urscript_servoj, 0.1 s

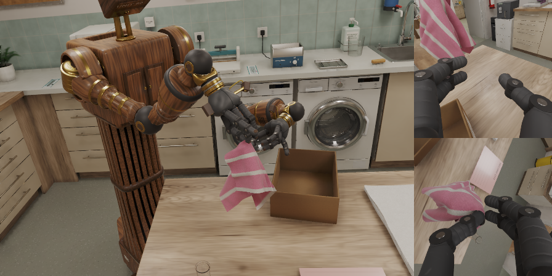R joints 65 -14 71 -6 -101 17, 786 -86 392, 57 11 -81, 82 -19 55, 0, tips 0 -7 143, 23 12 147, 0 10 146, -23 103 129. L joints 35 13 72 90 -92 4, 652 121 229, 9 -98 -19, -98 -5 -21, 45, tips 0 32 145, 23 -31 147, 0 -31 147, -23 -103 129. Torso joints 821. Camera 1355 -665 827, -69 55 -47, 65 75 -9
servoj([1.1349, -0.2510, 1.2447, -0.1045, -1.7655, 0.2969]) # right
rq_move(255) # right
set_thumb([0.000, -0.007, 0.143]) # right
set_index([0.023, 0.012, 0.147]) # right
set_middle([0.000, 0.010, 0.146]) # right
set_ring([-0.023, 0.103, 0.129]) # right
servoj([0.6096, 0.2272, 1.2502, 1.5731, -1.6087, 0.0781]) # left
rq_move(164) # left
set_thumb([0.000, 0.032, 0.145]) # left
set_index([0.023, -0.031, 0.147]) # left
set_middle([0.000, -0.031, 0.147]) # left
set_ring([-0.023, -0.103, 0.129]) # left
set_torso([0.821])

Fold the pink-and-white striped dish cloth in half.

servoj([1.1297, -0.2609, 1.3841, -0.1313, -1.8324, 0.2598]) # right
set_thumb([0.000, -0.004, 0.142]) # right
set_index([0.023, 0.011, 0.146]) # right
set_middle([0.000, 0.002, 0.143]) # right
set_ring([-0.023, 0.105, 0.127]) # right
servoj([0.6194, 0.2092, 1.1667, 1.7029, -1.5536, 0.0940]) # left
rq_move(163) # left
set_index([0.023, -0.030, 0.147]) # left
set_middle([0.000, -0.030, 0.147]) # left
set_ring([-0.023, -0.102, 0.129]) # left
